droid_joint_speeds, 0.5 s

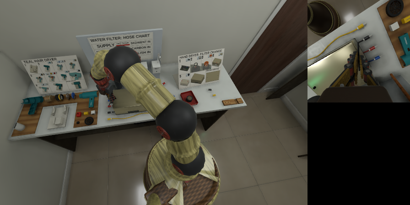R joints -14 25 39 72 0 44 -116, 646 150 157, -1 -1 -100, 77 64 -1, 4. Torso joints 417. Head -32 59. Camera 37 159 993, 44 -27 -86, -52 -85 0

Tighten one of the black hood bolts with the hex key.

[-0.01, 0.09, -0.05, -0.09, 0.00, 0.04, 1.03, 1.00, 0.000, 0.00, 0.00]
